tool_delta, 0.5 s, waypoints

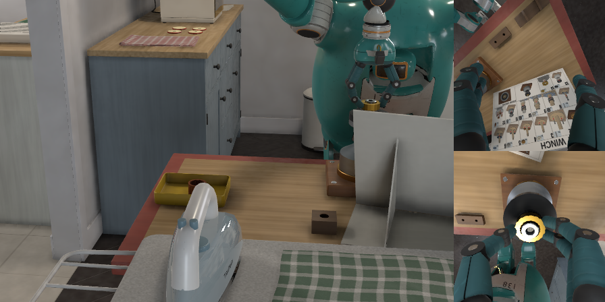R 329 401 1385, 0 100 0, -100 0 2, 35, tips 0 -26 145, 12 26 146, -12 25 146. L 630 307 1325, 0 100 0, 70 0 -72, 126, tips 0 75 145, 12 -74 147, -12 -74 147. Camera 610, 0 35 94, 100 0 0

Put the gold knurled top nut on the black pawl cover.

R500502501500500500507t500496500i500504500m500504500 L500500500
